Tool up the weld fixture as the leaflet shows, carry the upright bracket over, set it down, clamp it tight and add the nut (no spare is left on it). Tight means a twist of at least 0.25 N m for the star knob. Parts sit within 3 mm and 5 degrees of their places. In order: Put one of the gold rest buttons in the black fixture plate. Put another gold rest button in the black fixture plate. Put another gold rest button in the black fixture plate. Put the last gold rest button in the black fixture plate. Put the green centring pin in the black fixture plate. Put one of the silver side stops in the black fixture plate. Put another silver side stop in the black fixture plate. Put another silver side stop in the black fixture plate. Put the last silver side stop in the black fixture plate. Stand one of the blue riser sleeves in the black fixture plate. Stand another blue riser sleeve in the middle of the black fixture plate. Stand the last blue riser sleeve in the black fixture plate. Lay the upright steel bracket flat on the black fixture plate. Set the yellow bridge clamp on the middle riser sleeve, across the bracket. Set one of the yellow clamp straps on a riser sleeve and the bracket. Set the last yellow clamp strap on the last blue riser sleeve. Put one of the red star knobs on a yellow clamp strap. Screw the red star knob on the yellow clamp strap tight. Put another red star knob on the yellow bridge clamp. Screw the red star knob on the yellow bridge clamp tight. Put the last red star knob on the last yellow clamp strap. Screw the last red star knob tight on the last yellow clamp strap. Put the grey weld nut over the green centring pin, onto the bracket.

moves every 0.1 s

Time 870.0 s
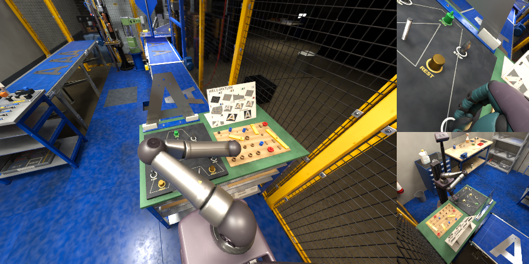C546 R519675367500600500461500592011t515536623i524561625m507562625r490543556l478542551e453598320

R501506500e499508502
R501508500
R501508499
hold
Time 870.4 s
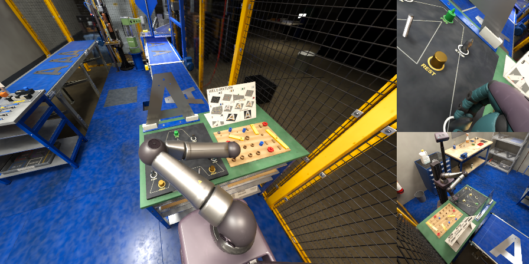C546 R519678367500600500461500592011t515535623i523561625m507561625r490543556l478542551e453600321

hold
hold
Rt502519493i498490496m499490496
Rt501506498i499496499m500497499
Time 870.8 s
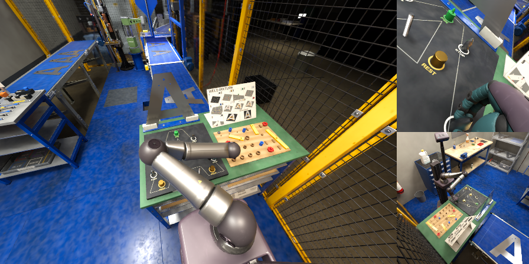C546 R519678367500600500461500592011t514535623i523561625m506561625r490543556l478542551e453600321

Rt500499500i500501500m500501500
Rt500497500i500503500m501503500
Rt500497500i500504500m500505500
Ri500503500m500503500
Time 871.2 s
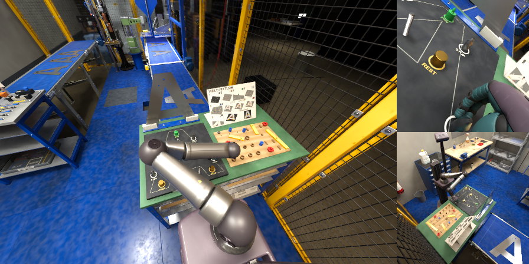C546 R519679367500600500461500592018t514532624i524564625m507565625r490543556l478542551e453600321

Rt500497500i500501500
Rt500497500r500499502l500499501
R502498500t500493500i500505500m500505500r500498506l500498505
R502486500t501494501i500505501r500498504l500498504
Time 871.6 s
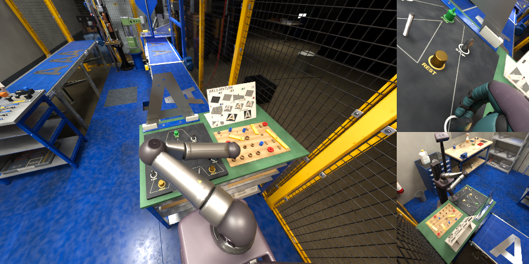C546 R519678367500600500461500592027t514526624i524568625m506569625r490542559l478540554e453600321

R501472500r500498506l501499506
R501456500r500499505e497475486
R503447503500501500500t500497500i500502500m500502501l501500504e500473486
R511450517500503500500t500498500r500500502e506478497
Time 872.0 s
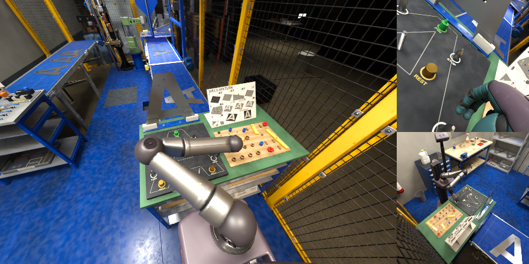C546 R519665368500600500461500592035t515522625i524571626m507572625r490540565l479539559e453593318

R521459533500506500500m500501500r500500501e515484512
R530474548500509500500e523495527
R535485558500510500500e528502535
R537492561500511500500e531508538
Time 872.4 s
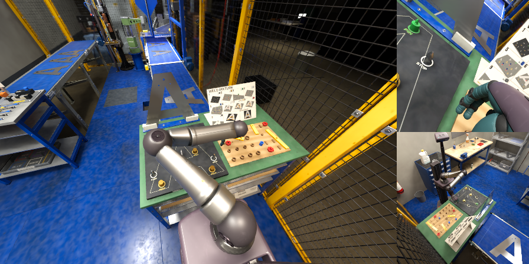C546 R528656384500600499470500595036t515521625i524572626m507572625r490540566l479539560e459590324

R538495563500511500500e533510538
R538496563501511500500e534511536
R538497563501511500500e537512535
R538497563501512500500e538513533
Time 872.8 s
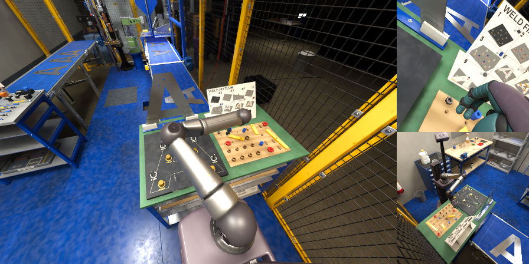C546 R540655404500600499482501598036t515521625i524572626m507572625r490540566l479539560e470593336

R537498563501512500500e539515531
R537502563501512500500
R536509560501511500500
R530523550501509500500
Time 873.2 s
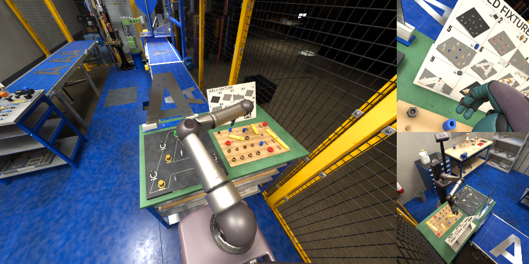C546 R551655422500600499493501600036t515521625i524572626m507572625r490540566l479539560e484598346

R522536538501507500500
R513541523e517528512
R506539511e508525507
R502527503
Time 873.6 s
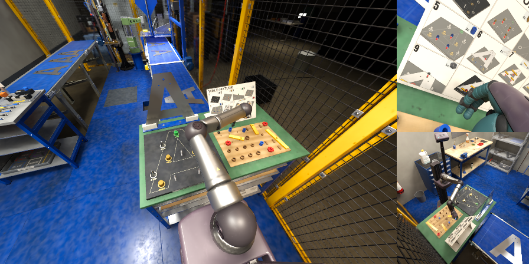C546 R556668432499600499499501600036t515521625i524572626m507572625r490540566l479539560e491606351

hold
hold
hold
hold
hold
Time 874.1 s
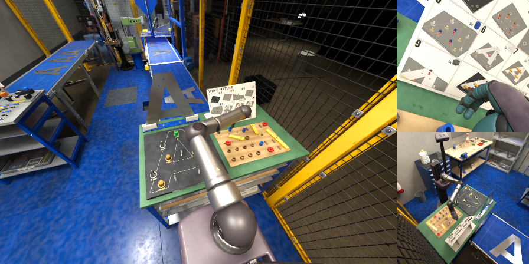C546 R556670433500600499499500600036t515521625i524572626m507572625r490540566l479539560e491608351

hold
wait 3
R500511498
R500523498
R500531498
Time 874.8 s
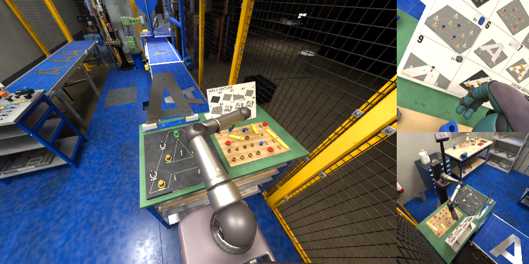C546 R556675432500600499499501600036t515521625i524572626m507572625r490540566l479539560e491609352

R500530499
R500520499
R500511499
hold
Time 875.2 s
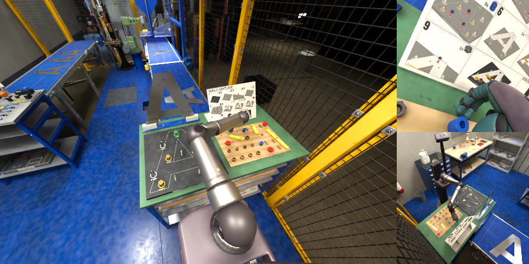C546 R556681432500600499499501600036t515521625i524572626m507572625r490540566l479539560e492613352

Rt500507500i500493500m500494500
Rt500513500i500487500m500488500
Rm500488500
Rt500505499i500497499m500498499
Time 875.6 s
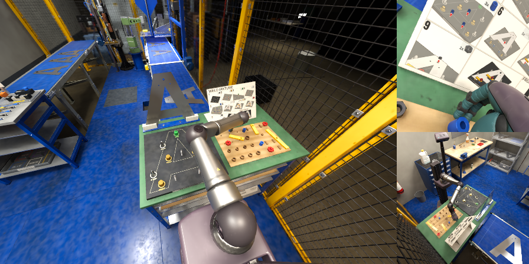C546 R556681432500600500499500600018t515530625i524562626m507563626r490540566l479539560e492613352

Rt502515495i499494497m499495497r500500498l500500498
Rt503526489i498489495m499490494r500500497
Rt503528488i497486495m499487494l501500497
Rt503527489i497485495m500486494r500500497
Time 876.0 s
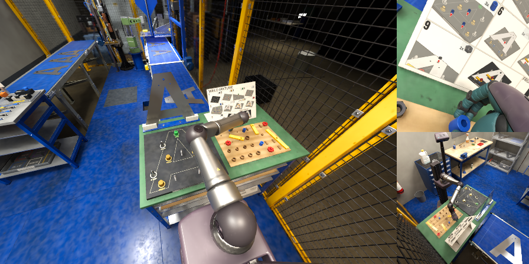C546 R556681432500600499499501600015t516534623i524563625m505563624r490540563l479539557e492613352

Rt502526489r500500497l501500498
Ri498484494r500500497l500500498
Rr500500497l500500498
hold
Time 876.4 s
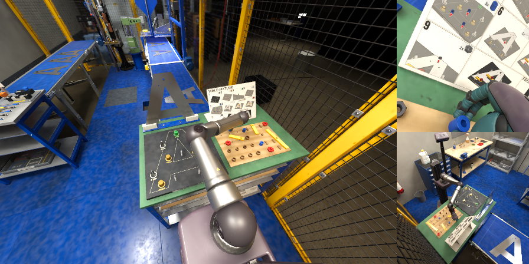C546 R556681432500600499499501600014t516533624i524562625m506563625r490540559l479540554e492613352

Ri497485495r500501497l500501498
R500493499
R500482499e498496499
R500466499r499501499l500501498
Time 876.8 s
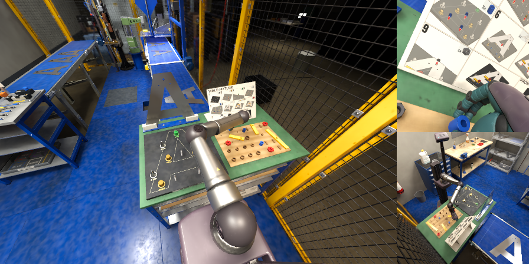C546 R556678432500600500499500600014t516534624i524562625m506563625r491541557l479541552e492612352

R500451499
R496442494500498500500
R487440484500494500500r500502499
R476450472500489500500e478471485
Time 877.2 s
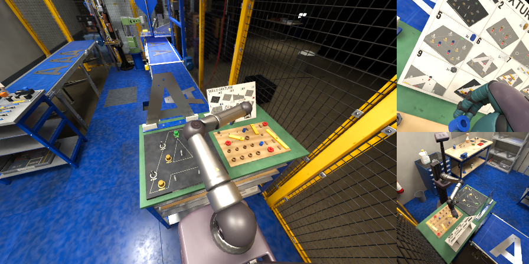C546 R554661430500600500496500600014t516534624i524562625m506563625r490543556l478541551e490603350

R464467460500484500500
R457483451500480500500
R452493447500477500500
R451497445500477500500e463485472
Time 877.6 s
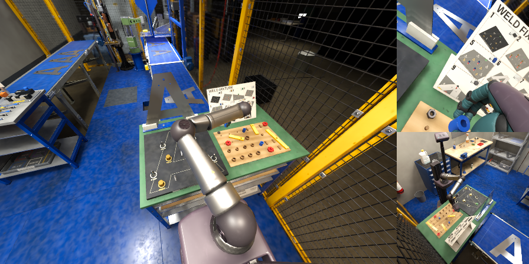C546 R540654415500600500474500597014t516534624i524562625m506563625r490543556l478541551e479595343

R450498445500476500500e465487471
R451499445499476500500e466489470
R450499445499476501500e468488468
R451500444499477501500e468489466
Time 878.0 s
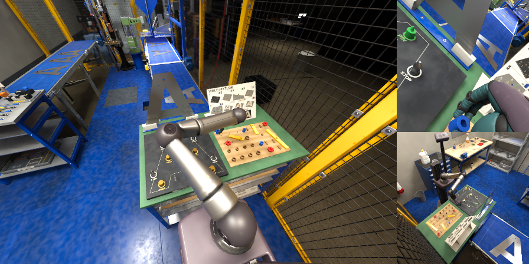C546 R524654397500600501450500587014t516534624i524562625m506563625r490543556l478541551e467591333

R451500444499477501500e469489464
R451499445499477500500e470490461
R451500445499476500500e471491459
R451499445499476500500e472492456
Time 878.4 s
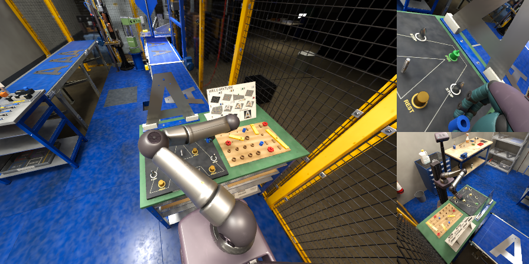C546 R508654380500600500429500571014t516534624i524562625m506563625r490543556l478541551e457588320

R451499445500476501500e472493453
R451499445499477501500e474494450
R451500445499477501500e475494446
R451499445499477500500e479495443
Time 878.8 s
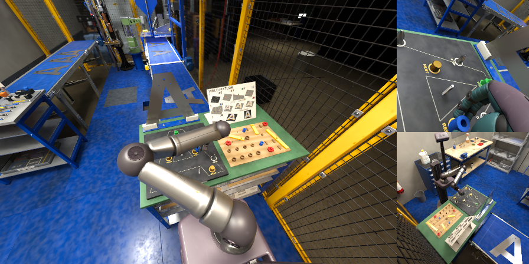C546 R491654362500600500414500550014t516534624i524562625m506563625r490543556l478541551e448585304

R451499445500476500500e482493439
R452499445500476500500e491481434
R452499445500477500500t501526489e497480432
R453502446499478501500
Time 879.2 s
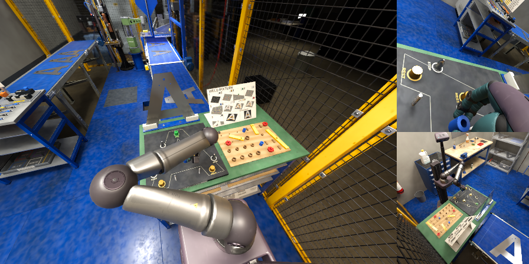C546 R475653345500600501403500526014t515533624i524562625m506563625r490543556l478541551e444581283

R456508449499479500500
R464517458499482500500
R477525472
R489524486500494501500e495512492
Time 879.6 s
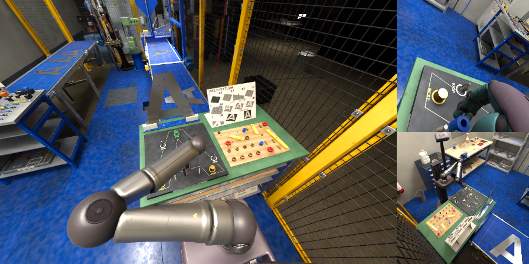C546 R464659332501600500400501508014t515534624i524562625m506564625r490543556l478541551e443580267

R497516494
hold
R501502499
hold
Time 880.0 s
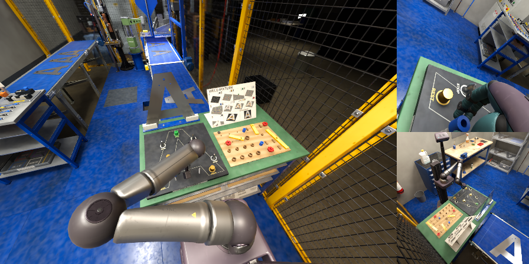C546 R463662331500600500400500507014t515534624i524562625m506564625r490543556l478541551e442583267

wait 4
R502499500
hold
hold
R501500500
hold
hold
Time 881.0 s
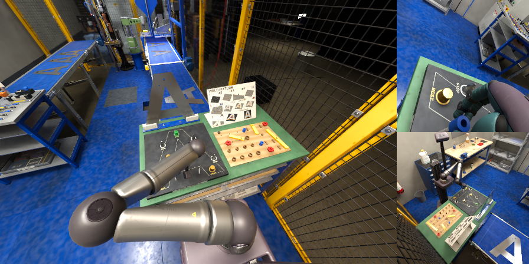C546 R463662332500600500400500507014t515534624i524562625m506564625r490543556l478541551e442583267

R501503500
R501507500t503526489i497484494
R501510500
R501510499
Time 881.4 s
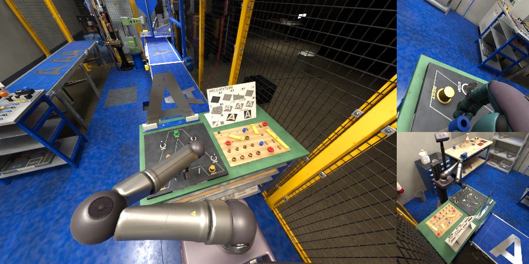C546 R463665332500600500400500507014t515533624i525562625m506563625r490543556l478541551e442583268

R501506499500500500500
hold
hold
hold
R502510500
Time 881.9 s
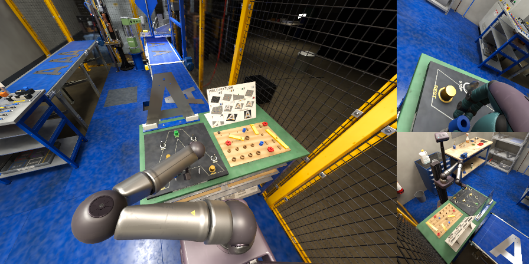C546 R463666332500600500400500507014t515533624i525562625m506563625r490543556l478541551e442584269

R501520500
R501527500e493517510
R501528499e493519510
R501524499
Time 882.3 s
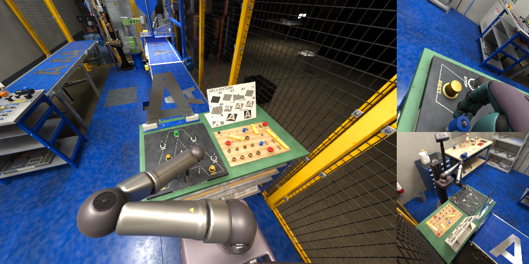C546 R463673332500600500400500507014t515533624i525562625m506563625r490543556l478541551e440589272

R502518499
R501511499
hold
R501501500
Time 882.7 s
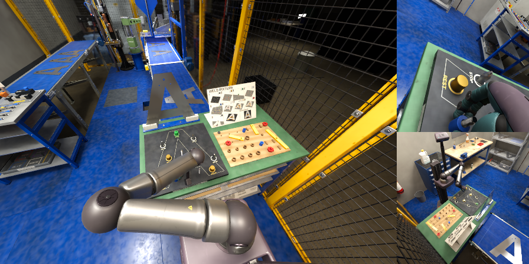C546 R463678332500600500400500507014t515533624i525562625m506563625r490543556l478541551e439592273

hold
hold
Rt502520493i497488496m499489496
Rt501507498i499496499m500496499
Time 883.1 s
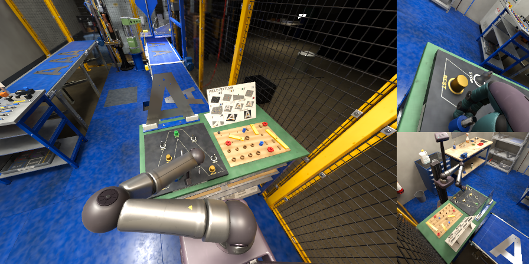C546 R463678332500600500400500507014t515533624i525562625m506563625r490543556l478541551e439592274

Rt500499500i500501500m500501500
Rt500497500i500503500m501503500
Rt500496500i500505500m500505500
Rm500504500
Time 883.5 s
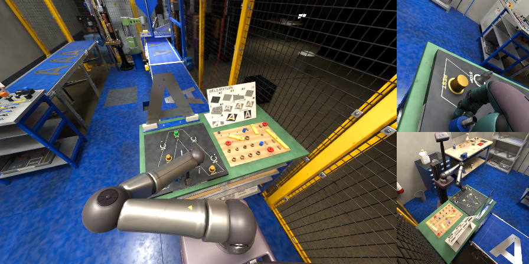C546 R463678332500600500400500507021t515529624i525565625m507567625r490543556l478541551e439592274

Rt500497500m500502500r500499501l500500501
Rt500498500i500501500m500499500r500498504l500499503
R501497499t500494500i499505500m500504500r500499503l501497504
R501486499r500499506l501498505
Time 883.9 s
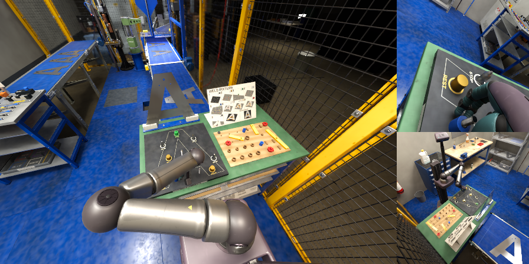C546 R463678332500600500400500507028t515526624i524568625m506569625r490542559l478540554e439592274

R501472499
R502457500t500498500l500500503e509476483
R505448502500501500500r500500502e511474483
R517451512500505500500r500500502l500500502e510477499
